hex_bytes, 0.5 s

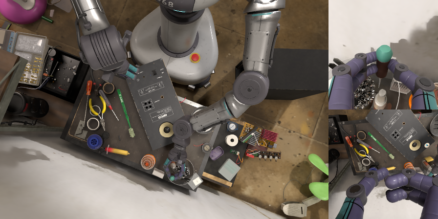R -102 610 141, 0 100 0, 93 0 -36, 0, tips 0 0 96, 8 7 72, -8 7 72. L 24 862 -136, -21 40 -89, -97 0 23, 8, tips 0 10 96, 8 -10 96, -8 -10 97. Camera 989, 0 100 8, 100 0 0

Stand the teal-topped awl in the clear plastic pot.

800800800800800800FFF8008008008008008008008008007727F783080381A805FFF800800800800800800800800800
